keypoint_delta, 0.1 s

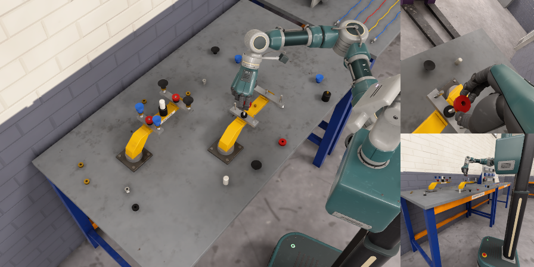R 146 1109 917, 0 100 0, -37 0 -93, 22, tips 16 28 124, 23 66 125, 6 63 124, -10 43 57, -22 41 51. Base. Camera 2155, -1 82 58, 100 2 0

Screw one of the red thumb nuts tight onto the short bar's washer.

R499501500495500486506500513t501507499i499495499m500499500r500500500l500500500 B500500500
